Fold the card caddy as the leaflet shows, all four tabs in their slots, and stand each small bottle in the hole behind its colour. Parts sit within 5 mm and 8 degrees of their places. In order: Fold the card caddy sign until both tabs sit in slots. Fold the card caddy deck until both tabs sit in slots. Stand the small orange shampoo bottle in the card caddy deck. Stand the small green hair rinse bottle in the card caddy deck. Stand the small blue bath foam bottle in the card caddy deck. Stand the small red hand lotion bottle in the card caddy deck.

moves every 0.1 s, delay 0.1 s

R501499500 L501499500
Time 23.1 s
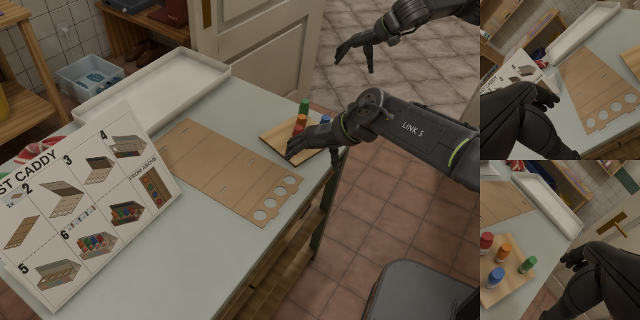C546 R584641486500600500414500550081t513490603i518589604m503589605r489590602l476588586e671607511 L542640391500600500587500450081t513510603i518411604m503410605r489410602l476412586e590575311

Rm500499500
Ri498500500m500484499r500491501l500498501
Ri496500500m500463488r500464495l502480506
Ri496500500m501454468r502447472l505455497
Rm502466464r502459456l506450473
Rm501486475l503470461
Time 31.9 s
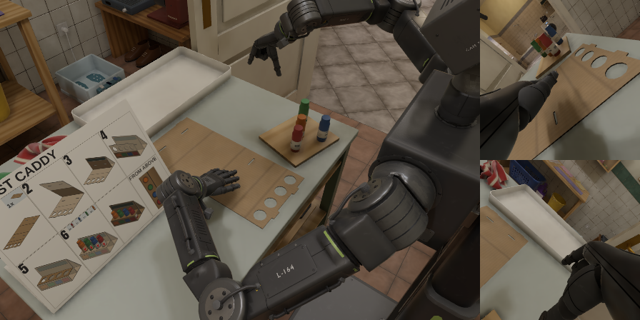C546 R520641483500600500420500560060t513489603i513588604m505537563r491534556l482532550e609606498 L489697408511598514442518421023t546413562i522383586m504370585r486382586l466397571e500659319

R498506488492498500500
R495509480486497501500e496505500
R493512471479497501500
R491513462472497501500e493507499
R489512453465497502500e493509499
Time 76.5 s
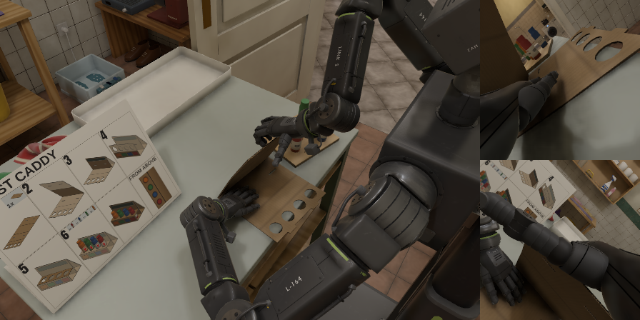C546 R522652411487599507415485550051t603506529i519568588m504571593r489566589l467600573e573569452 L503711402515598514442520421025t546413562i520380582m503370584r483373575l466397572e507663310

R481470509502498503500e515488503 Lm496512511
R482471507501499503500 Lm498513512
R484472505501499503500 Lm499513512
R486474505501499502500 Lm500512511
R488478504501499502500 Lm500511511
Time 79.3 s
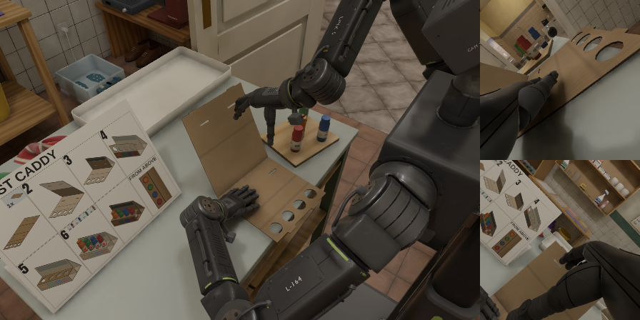C546 R511636416482598510414479547081t531486601i518586605m504586605r489585602l474591583e581562453 L503710402515598515442520421025t546413562i521381583m504370585r483373575l466397572e507663310

Rt492502500r500503500l501499501
R498500504499501500500r500502500
R493500509497502501500 Lm499512512
R488501516495503502500e501506512 Lm499512511
R484501522493505503500
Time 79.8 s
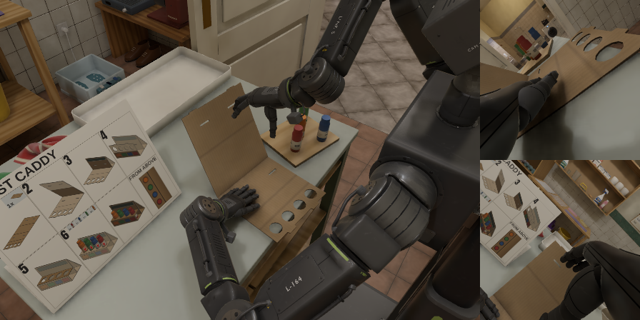C546 R511636417482598509415479548081t513490603i518589604m504590605r490590602l476588586e581563454 L503710402515598515442521421025t546413562i521381583m504370585r483373575l466397572e507663310

R481501526491506504500 Lm499512512
R478501528490506505500 Lm499511511
R476501529490506505500e501514520 Lm499510511
R475501530490506505500 Lm499512511
R476501530490507505500 Lm499512511
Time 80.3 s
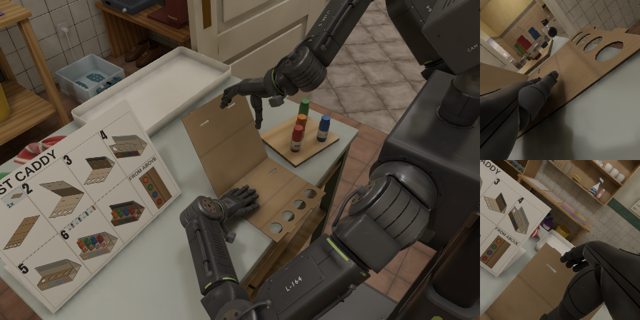C546 R502637426477597499419482556081t513490603i518589604m504590605r490590602l476588586e581567462 L503710402515598515442520421025t546413562i521381583m504370585r483373575l466397572e507663310

R478501530491507505500 Lm499510510
R480500529491506504500 Lm499512511
R482500525492505504500 Lm499512512
R486499519494504503500e500509509
R492500511
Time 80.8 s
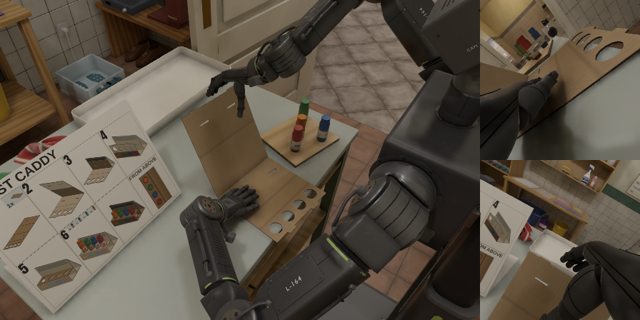C546 R493637437471595489426485565081t513490603i518589604m504590605r490590602l476588586e581573469 L503710402515598515442521421025t546413562i521381583m504370585r483373575l466397572e507663310

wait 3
Lm498512511
Lm498511511
hold
Lm499512511
L501506499m499511511
Re498498500 Lm499512511e499497503
Re497496501 Lm499513512e500494504
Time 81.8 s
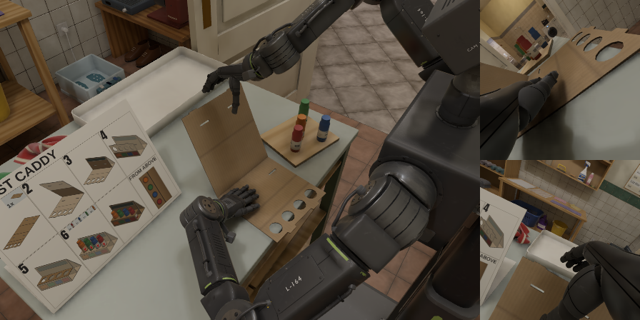C546 R491637440469594486427486567081t513490603i518589604m504590605r490590602l476588586e581574470 L503710402515598515442521421025t546413562i521381583m504370585r483373575l466397572e507663310

Re495493501 L501506498e501491505
R501501500e494492502 Lm499512512e503490506
Re493490502 Le504488506
Re492489502 Le504487507
Re491488502 Le504485508
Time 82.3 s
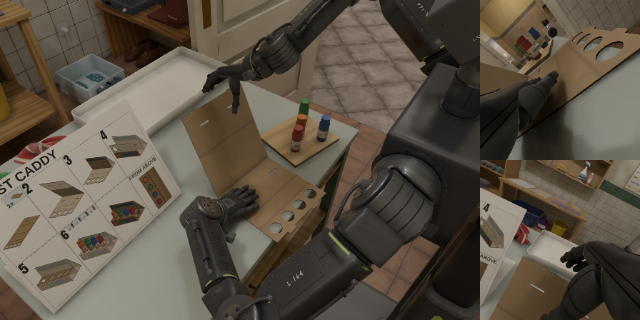C546 R491637440469594486427486567081t513490603i518589604m504590605r490590602l476588586e580572470 L503710402515598515442521421025t546413562i521381583m504370585r483373575l466397572e507660311

Re491488502 Le505484509
Re490488502 Lm498512511e505483510
Re490488502 Lm498511511e506483510
Re490489502 Le506483511
Re490489502 Lm499512511e506483511
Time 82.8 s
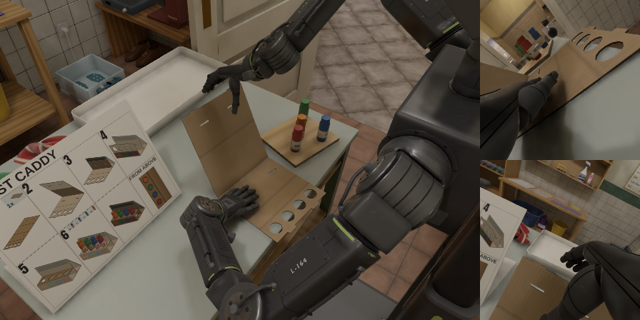C546 R491637440469594486427486567081t513490603i518589604m504590605r490590602l476588586e576566471 L503710402515598515442521421025t546413562i521381583m504370585r483373575l466397572e510653314

Re490489502 Lm499511511e506483512
Re491490501 Lm499512511e505483512
Re492491501 Lm499513512e505484512
Re493493501 Le504486511
R501499501e494494501 L501505498m499512512e503488510
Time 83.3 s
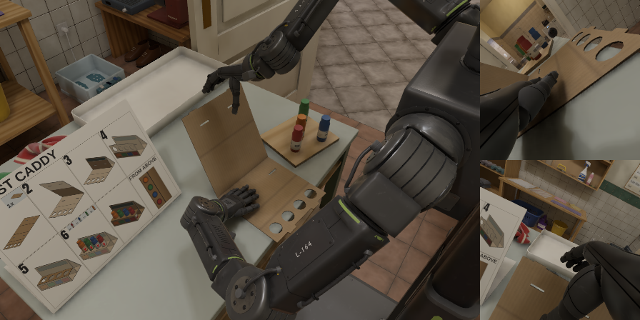C546 R491637440469594486427486567081t513490603i518589604m504590605r490590602l476588586e572562471 L503710402515598515442521421025t546413562i521381583m504371585r483373575l466397572e512646318

Re496495501 Le503490508
Lm499512511
Lm499512512
Lm499513512
hold
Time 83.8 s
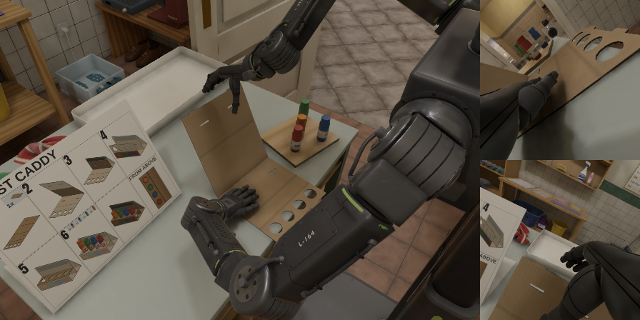C546 R491637440469594486427486567081t513490603i518589604m504590605r490590602l476588586e571560472 L503710402515598515442521421025t546413562i522381583m504371585r483373575l466397572e514643320

hold
hold
R500499500
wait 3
L501505499
R501499501 L501505500 B499501500
R502499503 L502505501 B499503500
R502499505 L502506503 B498504500
R502500506 L502506504 B497505500
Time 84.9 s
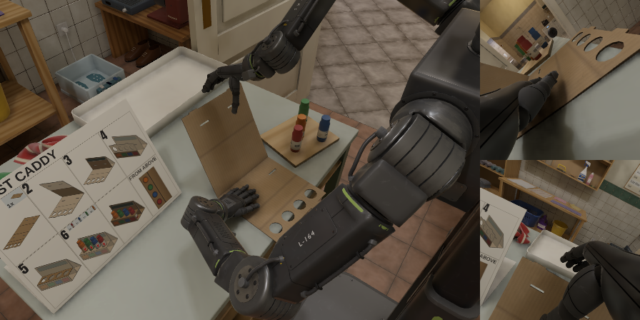C546 R491637440469594486427486567081t513490603i518589604m504590605r490590602l476588586e571560471 L503710402515598515442521421024t546413562i522381583m504371585r483373575l466397572e514643320

R502500508 L502506506 B496506500
R503500510 L503505508m500512512 B496508500
R502499511 L503505510 B496509500
R502500513 L502505511 B495510500
R502499514e506498507 L502505512m501512511 B494511500
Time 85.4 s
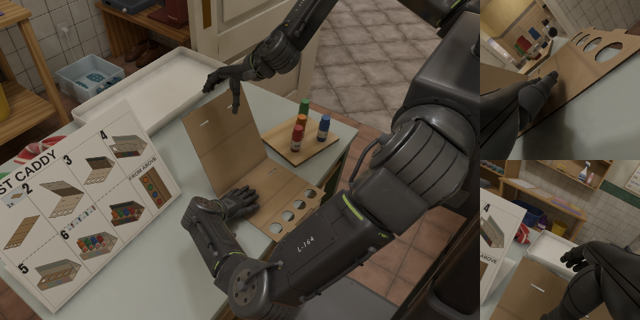C546 R491637440469594486427486567081t513490603i518589604m504590605r490590602l476588586e572560470 L503710401515598515442521421025t546413562i521381583m503370585r483373575l466397572e513644319

R503499516 L503505514m501511510 B494512500
R504499517 L504505515m501510510 B493513500
R503500518 L504505516m501512511 B493513500
R503500519 L504505517 B492514500
R504500520 L504505518m501511511 B492515500
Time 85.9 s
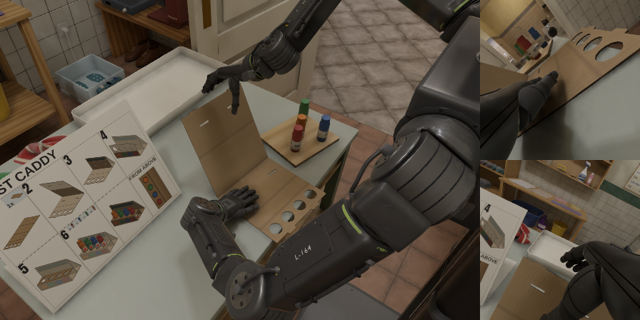C546 R491637439469594486427486567081t513490603i518589604m504590605r490590602l476588586e574560466 L503710401515598514442520421025t546413562i522381583m504370584r483373575l466397572e512644318

R504500521e511499508 L504505519m500510510 B492515500
R504499521 L504505519m500509510 B492515500
R504499522 L504505520 B492516500
R504499522 L504505520 B492516500
R504500522 L504505520m501512512 B492516500
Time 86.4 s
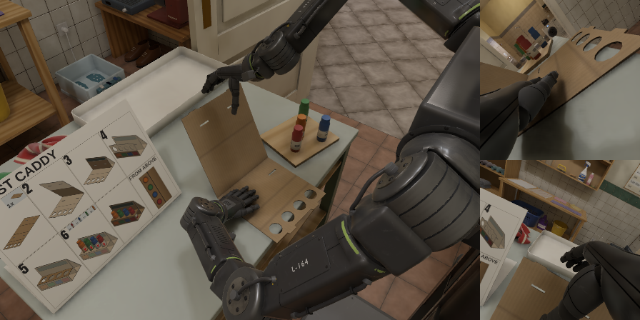C546 R490637439469594486427486567081t513490603i518589604m504590605r490590602l476588586e577560461 L503711401515598514442520421025t546413562i522380582m504369584r483373575l466397572e511646316

R504500522 L504505520m500511511 B491516500
R504500521e509500506 L504505520m500510510 B492516499
R504499520 L504505519 B492515499
R504500520 L504505518m500510510 B492514500
R504500520 L504505518m500511511 B492514500
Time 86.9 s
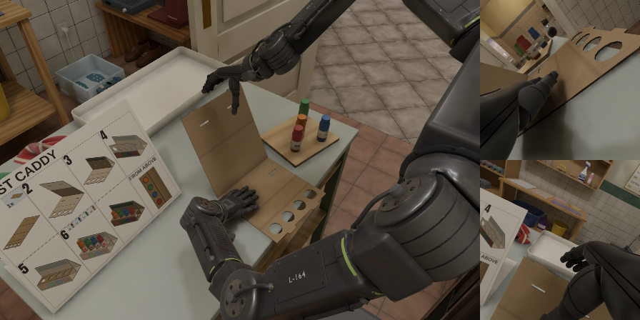C546 R491637439469594486427486567081t513490603i518589604m504590605r490590602l476588586e580560455 L503711401515598514442520421025t546413562i522380582m504370584r483373575l466397572e510646316

R504499519 L505505517m500512512 B493513500
R503499518 L504505516m500513512 B494513500
R503500517 L504505515 B494512500
R503500516e504499502 L503505514m500513512 B494511500
R503500514 L503505512m500512511 B495509500
